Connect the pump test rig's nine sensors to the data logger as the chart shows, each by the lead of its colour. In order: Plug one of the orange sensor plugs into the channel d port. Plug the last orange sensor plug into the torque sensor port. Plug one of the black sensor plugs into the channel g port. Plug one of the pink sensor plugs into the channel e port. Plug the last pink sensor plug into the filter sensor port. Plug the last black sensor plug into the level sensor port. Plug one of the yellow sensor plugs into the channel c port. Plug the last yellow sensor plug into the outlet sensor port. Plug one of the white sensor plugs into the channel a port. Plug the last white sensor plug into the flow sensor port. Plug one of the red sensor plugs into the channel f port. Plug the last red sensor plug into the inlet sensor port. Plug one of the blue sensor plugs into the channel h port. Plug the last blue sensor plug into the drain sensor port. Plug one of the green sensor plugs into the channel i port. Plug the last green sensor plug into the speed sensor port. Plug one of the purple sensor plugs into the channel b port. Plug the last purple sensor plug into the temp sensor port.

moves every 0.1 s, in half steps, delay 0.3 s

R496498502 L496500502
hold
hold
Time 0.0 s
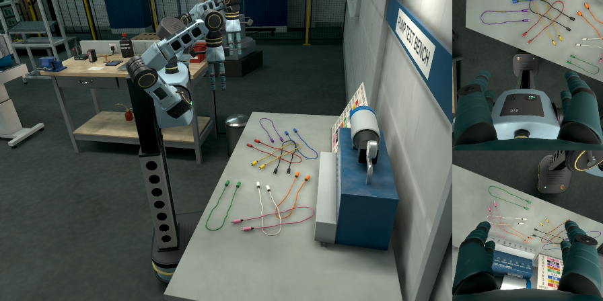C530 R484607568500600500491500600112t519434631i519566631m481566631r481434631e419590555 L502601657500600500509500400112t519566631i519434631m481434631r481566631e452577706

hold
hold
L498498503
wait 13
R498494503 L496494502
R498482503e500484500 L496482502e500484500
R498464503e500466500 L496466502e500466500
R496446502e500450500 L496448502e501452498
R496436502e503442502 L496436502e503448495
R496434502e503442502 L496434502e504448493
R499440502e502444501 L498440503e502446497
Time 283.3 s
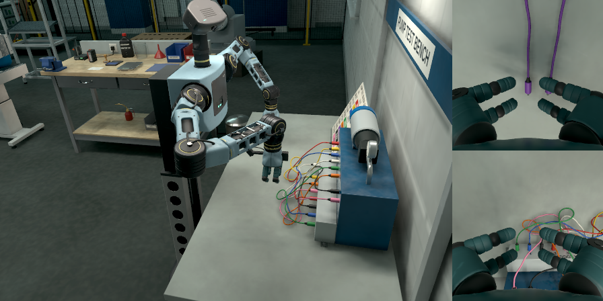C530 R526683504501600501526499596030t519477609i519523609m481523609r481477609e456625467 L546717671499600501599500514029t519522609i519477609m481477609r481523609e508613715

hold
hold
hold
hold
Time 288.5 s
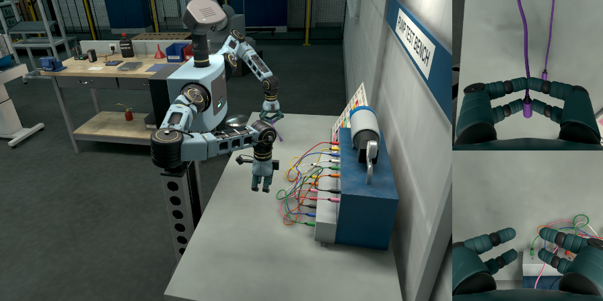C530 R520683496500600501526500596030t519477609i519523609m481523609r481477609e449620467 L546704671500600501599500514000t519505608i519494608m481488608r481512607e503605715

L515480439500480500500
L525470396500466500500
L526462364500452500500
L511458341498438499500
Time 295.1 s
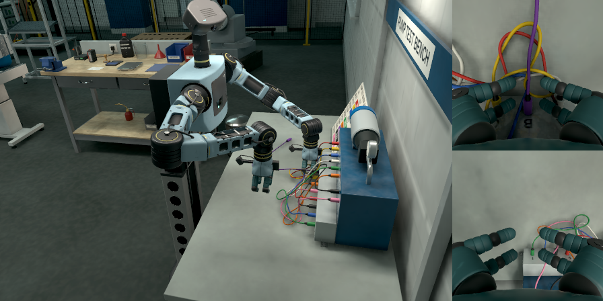C530 R520683496500600501526499596030t519477609i519523609m481523609r481477609e449620467 L576718576500600500528500596031t519524610i519477609m481475610r481526610e544658647

L420454622502468504500
L447476646502464504500t500499500
L473490661502458504500
L489500666502456504500
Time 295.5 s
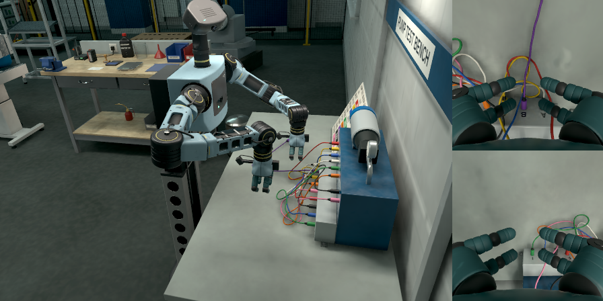C530 R519683496500600501526499596030t519477609i519523609m481523609r481477609e449619467 L560704585501600499520501598030t519523609i519477609m481476609r481523609e542659663

L497502668502454504500
L500504668501452503500
L501502666501452503500
L501502666502452501500
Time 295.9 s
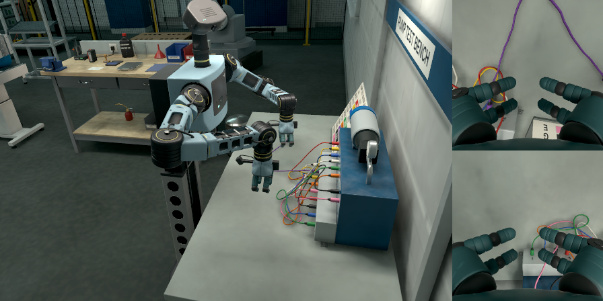C530 R520683496500600501526499596030t519477609i519523609m481523609r481477609e449619467 L556703611500600499497501600029t519523609i519477609m481477609r481523609e533654687

L503502665502452501500
L503502665502452501500
L503502665502454501500
L505500666502456501500
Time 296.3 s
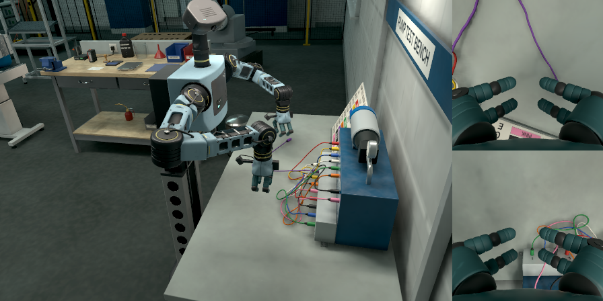C530 R520683496500600501526499596030t519477609i519523609m481523609r481477609e449619467 L556703638500600499470501595029t519523609i519477609m481477609r481523609e519635708

L505500666502458501500e450368510
L507500667500460500500e453394500
L505504666500466500500
L503506658500472500500
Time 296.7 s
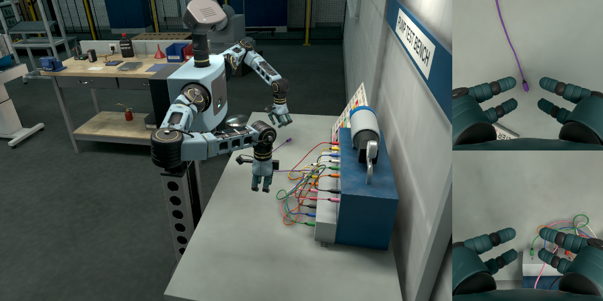C530 R520683496500600501526499596030t519477609i519523609m481523609r481477609e449620467 L556704665499600499446500584029t519523609i519477609m481477609r481523609e510609714

L501514634
L500520600
L499518560
hold
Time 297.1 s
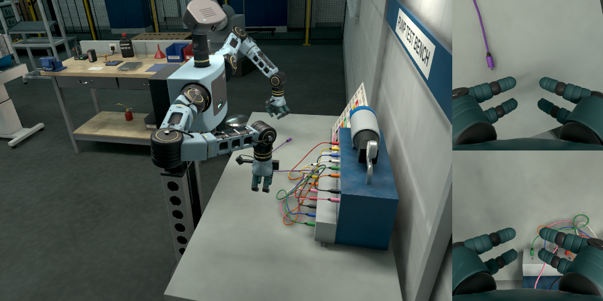C530 R520683496500600501526499596030t519477609i519523609m481523609r481477609e449620467 L557705691499600498431500573029t519523609i519477609m481477609r481523609e504598713

hold
hold
hold
hold
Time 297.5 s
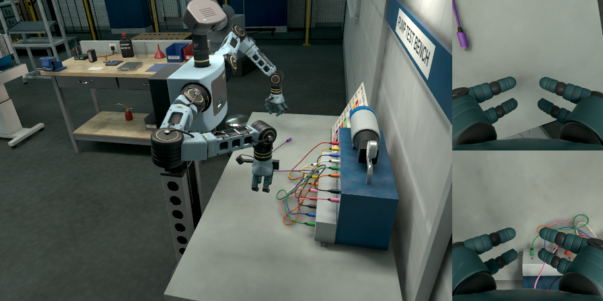C530 R520683496500600501526500596030t519477609i519523609m481523609r481477609e449620467 L557708701499600499430500571029t519523609i519477609m481477609r481523609e504599713

hold
B502497500
B506487500
B513473500
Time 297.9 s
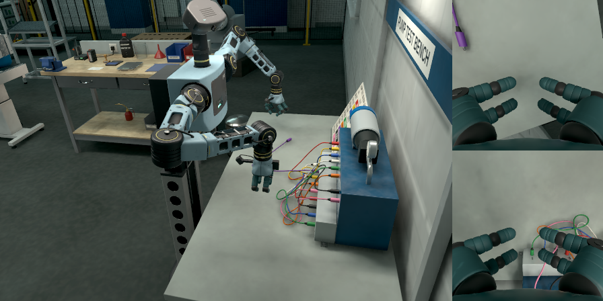C530 R520683496500600501526500596030t519477609i519523609m481523609r481477609e449620467 L557708701499600499430500571029t519523609i519477609m481477609r481523609e504599713

B519460499
B523451499
B525446499
B525447500
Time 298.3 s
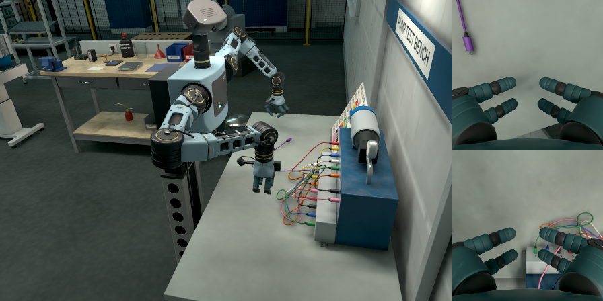C530 R521682487500600500526500596030t519477609i519523609m481523609r481477609e451619456 L558708692499600498430501572029t519523609i519477609m481477609r481523609e506599703

L499502506500498500500 B523453499
B518463499
B512476500
hold
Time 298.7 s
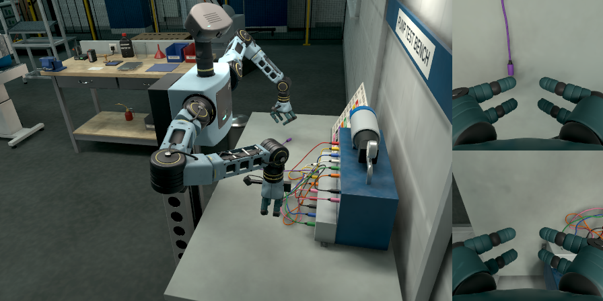C530 R525683461500600501527499596030t519477609i519523609m481523609r481477609e455620433 L563707666499600500430500572029t519523609i519477609m481477609r481523609e510599680

hold
L498502508
hold
hold
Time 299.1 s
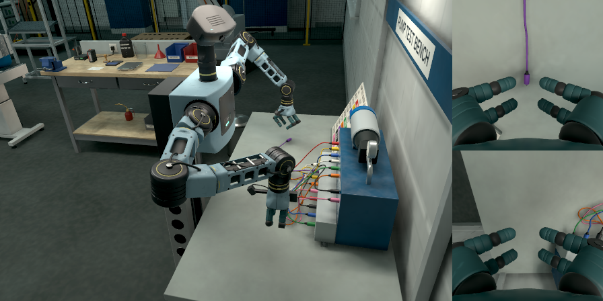C530 R527683455500600501527499596030t519477609i519523609m481523609r481477609e456620426 L564707660499600499430500571029t519523609i519477609m481477609r481523609e512599673

hold
hold
hold
hold
